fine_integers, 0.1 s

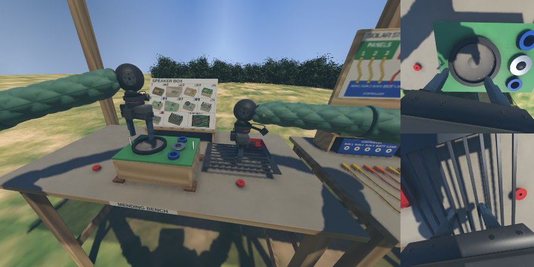R 675 -134 49, 0 0 -100, -100 8 0, 54. L 618 271 168, 0 0 -100, -29 -96 0, 81. Camera 154 6 397, 90 6 -42, 7 -100 0
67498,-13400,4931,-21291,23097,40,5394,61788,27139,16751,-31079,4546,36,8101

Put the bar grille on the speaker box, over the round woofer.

67468,-13261,9818,-21304,23116,32,3605,60721,29629,17206,-31366,1826,46,4601
